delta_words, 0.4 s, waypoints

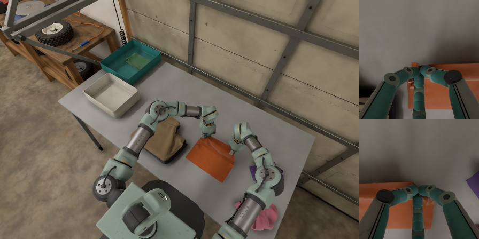R 308 1070 507, 4 100 5, 41 3 -91, 3, tips 0 -11 147, 6 3 147, -10 2 146. L 158 1073 614, 4 100 5, 99 -3 -10, 0, tips 0 11 147, 4 -4 147, -6 -4 146. Base. Camera 1959, 0 83 56, 100 0 0

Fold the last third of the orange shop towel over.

R right 3 down 3 away 5 tipaway 0 close 3t500508496i487493492m510498495 L right 3 down 4 away 3 tipaway 0 close 1t500491495i490508493m508505495 B500500500
